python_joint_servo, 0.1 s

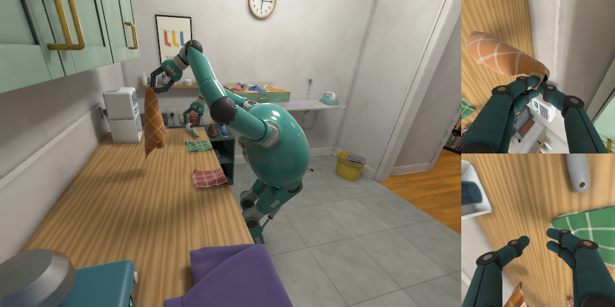R joints 123 69 -64 127 84 -90 -95, 490 -109 1016, 50 9 -86, -86 1 -50, 27, tips 0 -23 145, 12 21 147, -12 21 147. L joints 143 75 -60 93 -96 94 49, 581 209 1281, 76 -9 -64, 65 0 76, 0, tips 0 6 147, 12 -6 147, -12 -4 148. Torso joints 374. Base. Camera 300 1152 1433, -6 -89 -44, -100 5 3
right.servo_j([2.146, 1.207, -1.108, 2.208, 1.470, -1.573, -1.654])
right.gripper.move(0.027)
right.move_thumb(0.000, -0.023, 0.145)
right.move_index(0.012, 0.021, 0.147)
right.move_middle(-0.012, 0.021, 0.147)
left.servo_j([2.500, 1.308, -1.051, 1.630, -1.674, 1.633, 0.849])
left.gripper.move(0.000)
left.move_thumb(0.000, 0.006, 0.147)
left.move_index(0.012, -0.006, 0.147)
left.move_middle(-0.012, -0.004, 0.148)
torso.move(0.374)
base.move(0.000, 0.000, 0.000)

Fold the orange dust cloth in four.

right.move_thumb(0.000, -0.023, 0.146)
left.move_thumb(0.000, -0.017, 0.134)
left.move_index(0.012, 0.011, 0.139)
left.move_middle(-0.012, 0.014, 0.138)
